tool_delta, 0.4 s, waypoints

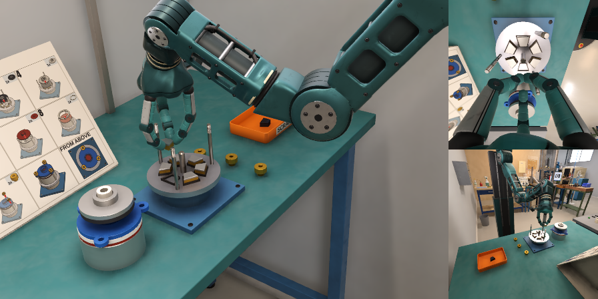R -126 481 879, -1 100 -1, 39 -1 -92, 11, tips 0 -6 153, 6 4 153, -25 14 152. Base. Camera 1494, -3 51 86, 100 6 0

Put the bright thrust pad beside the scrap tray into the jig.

R502500524500499500489t500512493i484490490m512493495 B500500500
